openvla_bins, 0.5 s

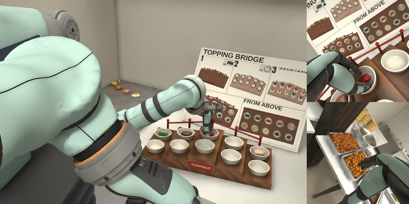R 13 152 317, 0 90 43, 98 9 -17, 81, tips 13 -10 103, 18 89 104, 3 89 105. L 178 92 918, 19 92 35, -36 40 -84, 12, tips 13 -22 105, 13 -56 106, 6 -37 61. Base. Camera 557, 0 -90 -43

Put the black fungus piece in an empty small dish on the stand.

128 128 128 128 128 128 255 128 128 128 128 128 128 128 128 128 115 107 124 129 128 132 38 128 128 127 128 129 128 128 128 129 128 128 128
